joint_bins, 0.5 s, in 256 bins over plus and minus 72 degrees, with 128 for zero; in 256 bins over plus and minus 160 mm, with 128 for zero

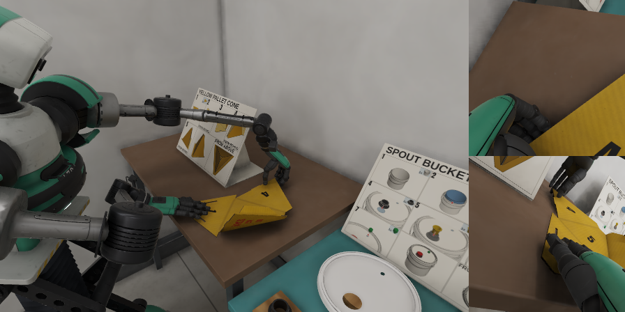R joints 73 -11 -117 102 -166 98 -65, 303 177 780, 27 4 -96, 95 16 28, 30, tips 56 104 74, 27 144 97, 4 154 101, -18 145 98, -40 122 85. L joints 78 40 -74 63 67 -71 29, 623 285 845, -33 -3 -94, -94 -11 34, 30, tips 15 -24 124, 21 -69 126, 4 -69 125, -12 -70 121, -28 -72 109. Torso joints 247. Base. Camera 483 -536 1392, 1 89 -46, 100 -4 -4

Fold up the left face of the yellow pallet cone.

128 128 128 128 128 128 128 38 128 128 128 127 128 128 128 128 128 128 128 127 128 128 128 132 152 129 173 125 126 142 79 128 128 128 128 128 128 128 128 128 128 128 128 128 128 128 127 128 128 128
